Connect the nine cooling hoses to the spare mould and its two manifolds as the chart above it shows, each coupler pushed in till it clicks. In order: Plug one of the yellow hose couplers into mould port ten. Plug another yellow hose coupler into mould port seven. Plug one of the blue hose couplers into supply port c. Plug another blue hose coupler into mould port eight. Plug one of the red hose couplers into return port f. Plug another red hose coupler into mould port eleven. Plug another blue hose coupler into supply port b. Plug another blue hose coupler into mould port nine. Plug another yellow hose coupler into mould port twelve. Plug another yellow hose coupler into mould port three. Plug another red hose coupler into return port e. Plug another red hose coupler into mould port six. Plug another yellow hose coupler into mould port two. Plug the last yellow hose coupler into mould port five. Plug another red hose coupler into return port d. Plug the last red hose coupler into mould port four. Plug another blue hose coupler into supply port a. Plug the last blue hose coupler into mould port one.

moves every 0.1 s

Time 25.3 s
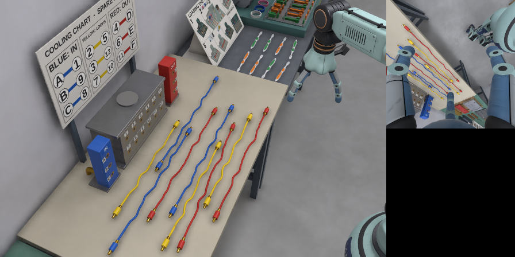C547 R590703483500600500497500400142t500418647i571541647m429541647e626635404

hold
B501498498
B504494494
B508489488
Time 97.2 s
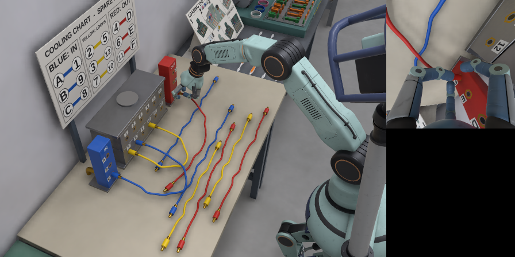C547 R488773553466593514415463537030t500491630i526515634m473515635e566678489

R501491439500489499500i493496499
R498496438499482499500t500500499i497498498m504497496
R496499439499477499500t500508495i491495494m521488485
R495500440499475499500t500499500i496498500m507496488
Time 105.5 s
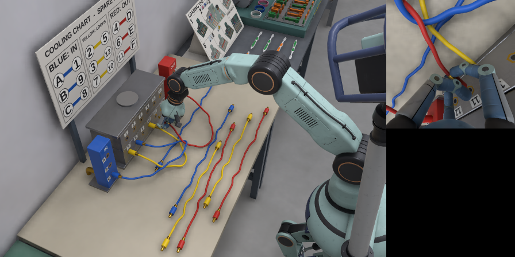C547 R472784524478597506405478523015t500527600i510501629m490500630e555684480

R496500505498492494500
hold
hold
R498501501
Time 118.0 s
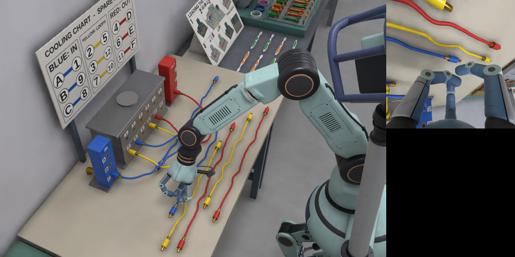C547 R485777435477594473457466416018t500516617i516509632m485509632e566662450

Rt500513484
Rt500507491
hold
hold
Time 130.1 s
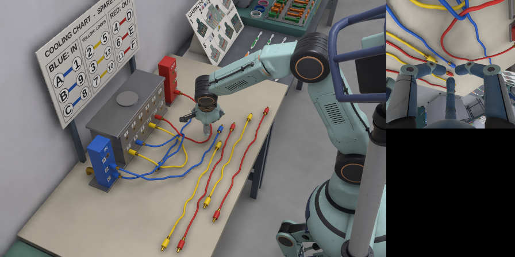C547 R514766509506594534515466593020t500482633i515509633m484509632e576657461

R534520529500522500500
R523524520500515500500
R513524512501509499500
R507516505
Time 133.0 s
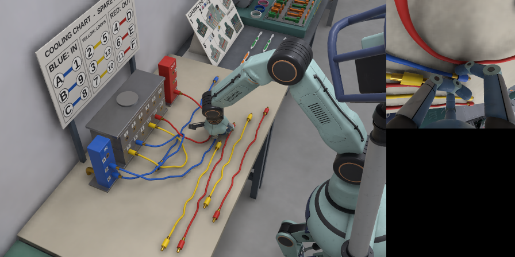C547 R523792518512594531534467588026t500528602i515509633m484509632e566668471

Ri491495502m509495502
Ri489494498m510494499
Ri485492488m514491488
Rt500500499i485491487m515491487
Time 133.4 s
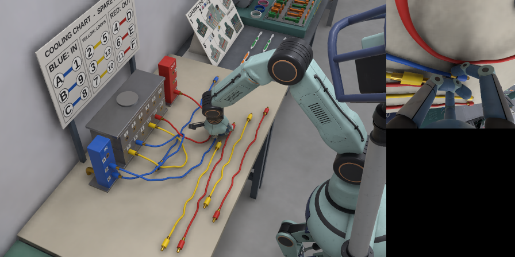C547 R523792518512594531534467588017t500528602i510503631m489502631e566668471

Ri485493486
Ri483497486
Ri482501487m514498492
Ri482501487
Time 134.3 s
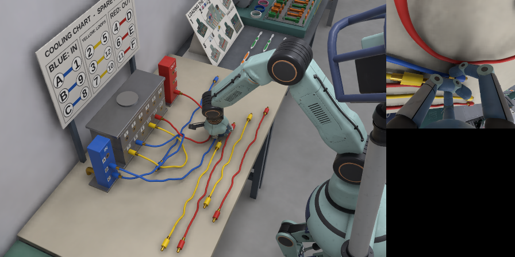C547 R523792518512594531534467588016t500528602i509501629m489500630e566668471

R498473493503499499500
R493461490505495499500
R488454487506492498500
R482450486507489497500
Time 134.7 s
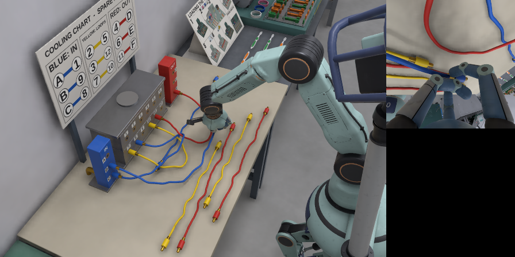C547 R520777514511592538528460588016t500528602i509501629m489500630e572661464

R476450486507485497500
R471453486507481498500
R469457486507477499500
R470467486505475500500
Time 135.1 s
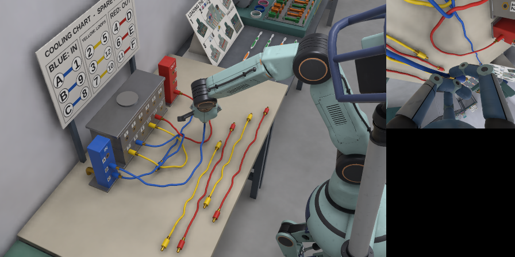C547 R508756508501587550502450587016t500528602i509501629m489500630e578655457

R472477486503473500500
R476487486502472500500
R480494487500472500500
R483498487498473500500
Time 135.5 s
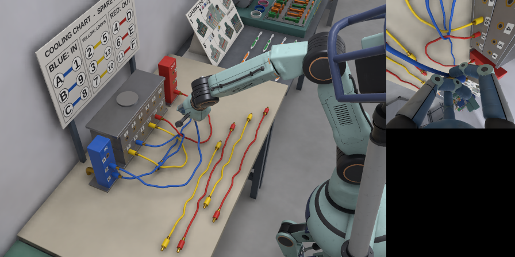C547 R496749502481585549467448579016t500528602i509501629m489500630e582653455

R483503487498473500500
R482508489498473499500
R480511491497473498500
R476517496496472497500
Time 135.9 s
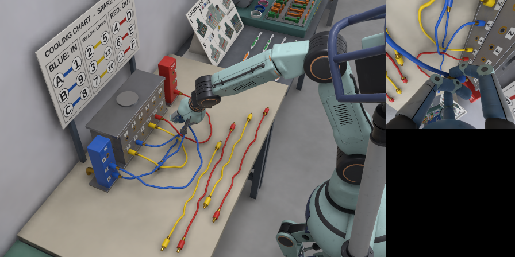C547 R488752496466587534437451560016t500528602i509501629m489500630e582653456

R472523500496473497500
R468533506496477495500
R466542511496481494500
R470544512497487495500
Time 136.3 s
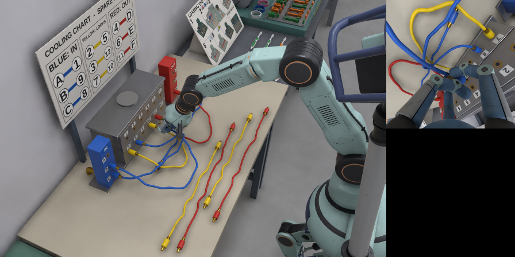C547 R474766498464592517416460537015t500528602i508501629m489499630e568663463

R475541511498491497500
R483534509499495498500
R489526506
R494515503
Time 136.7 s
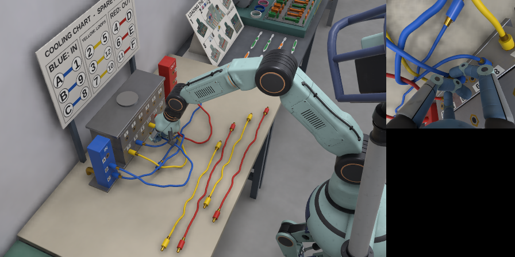C547 R466781501466593512412464530016t500528602i508501629m489499630e556676468

R498505500500500500500
hold
hold
hold
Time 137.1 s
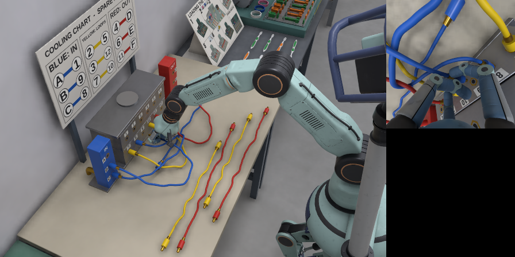C547 R466782501466593512412464530016t500528602i508501629m489499630e555677468

hold
hold
R496498500
R491496499
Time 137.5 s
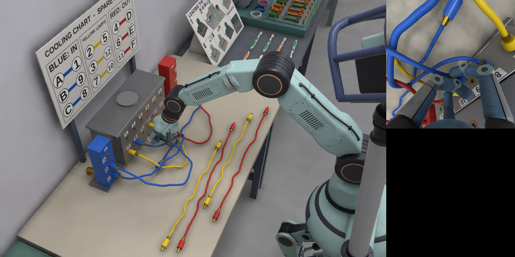C547 R464781501466593512412464531016t500528602i508501629m489499630e555677468

R490497500
R492498501
R496499501
hold
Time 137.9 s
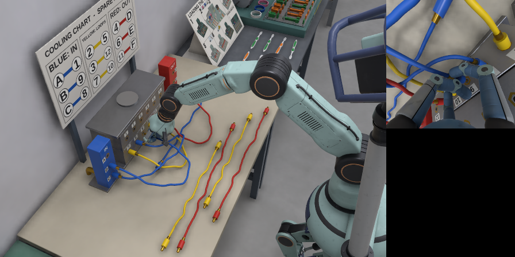C547 R462781502466593512412464530016t500528602i508501629m489499630e554679468

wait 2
R499501501
R498502502
R497503503
R497503504
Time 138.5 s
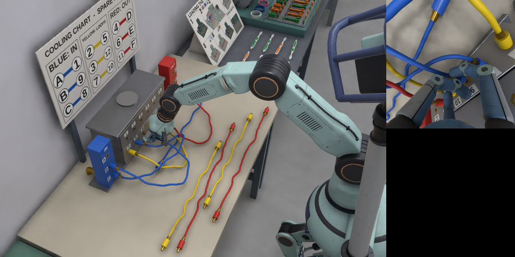C547 R461782502466593512412464531016t500528602i508501629m489499630e553680469

R497502504
R497501503
R497500502
R496499501
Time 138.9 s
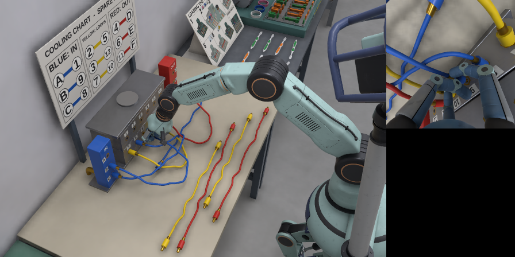C547 R459782504466593512412464530016t500528602i508501629m489499630e552681470

R496498500
R496498500
R496498501
R495499501500501500500
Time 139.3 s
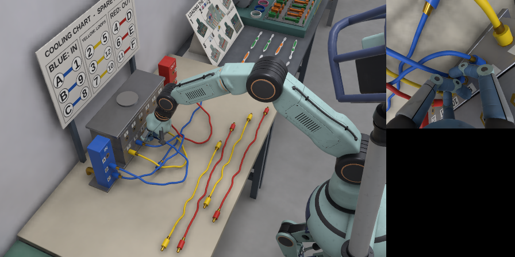C547 R458781504466593512412464531016t500528602i508500628m489498629e551682470

R494499502
R494499502
R494499503
R492500504
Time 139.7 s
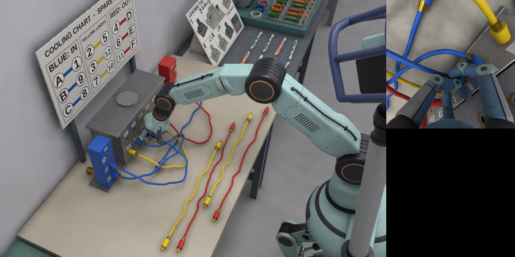C547 R457781504467594512412465531016t500528602i508499627m489496629e550684470

R491500504
R491499504
R491499504
R491499504
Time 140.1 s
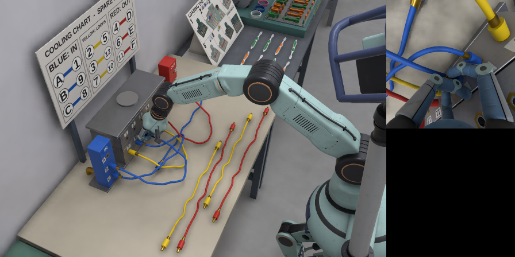C547 R455781505467594512412465531017t500528602i508496626m489494627e549686470

R500500500
hold
Rt500499498
Ri484502489m516502492
Rt500500499
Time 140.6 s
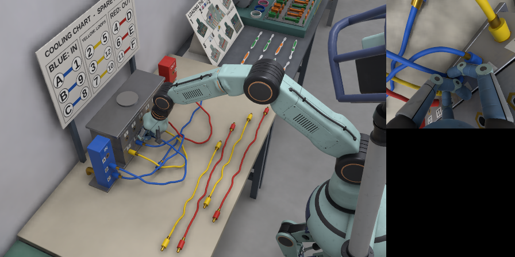C547 R456781505467593512412464531016t500528601i508498627m489495628e550685470

hold
R501499499
R505499497
R507500496
R506500497
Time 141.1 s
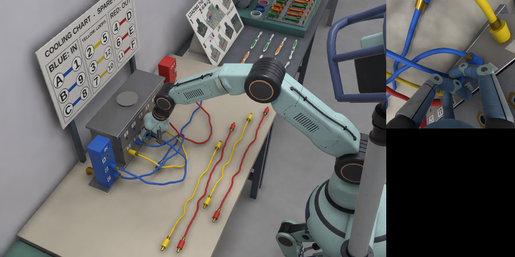C547 R457781504466593512412464531015t500528601i508502629m488499630e551683470

hold
hold
hold
Ri513507505m489506503
Ri516510510m485512510
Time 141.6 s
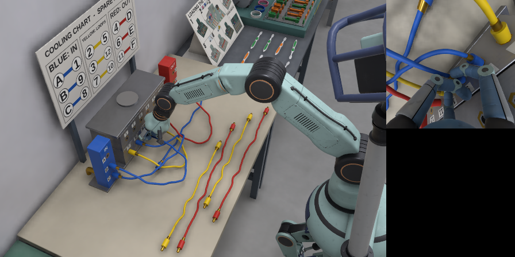C547 R457781504466593512412464531016t500528601i508503629m488500630e551683470

Ri516511509m486515509
Rt500500501i518511508m489511507
Ri519510506m494504505
Rt500500501i518506505m497498504
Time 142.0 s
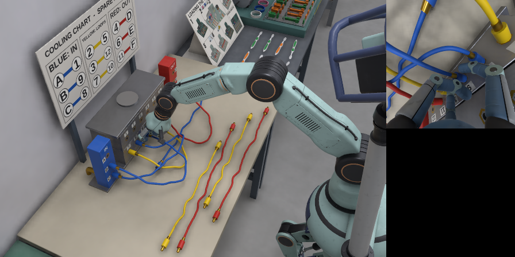C547 R458781504466593512412464531040t500528602i522515638m474515641e552682470

Rt500500501i515500505m500493504
Ri508493504m503488501
Ri503488503m505486498
Ri499485502m506488494
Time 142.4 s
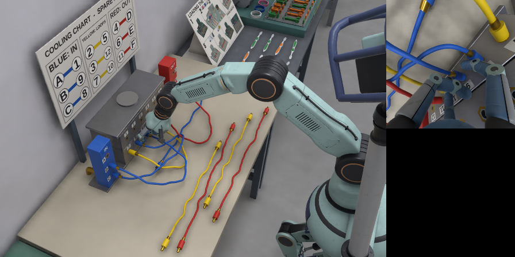C547 R458780504466593512412464532039t500528602i526514642m476506643e552682470

R500505498500500499500i496484500m503496495
Ri495486498m500505496
Ri495491496m497509500
R503494497501500499500t500477520i495506488m505507494
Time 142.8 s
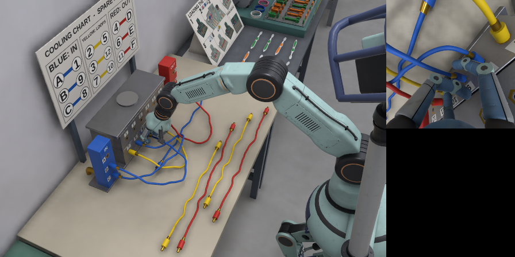C547 R458781504466593511413464532029t500528603i519501641m479503638e551682470

R510473495501502499500t500456529i496511488m504502494
R521461493500509499500t500459526i498509493m505502495
R530462491500520500500t500474512i501503500
R535470491500527500500m501501500
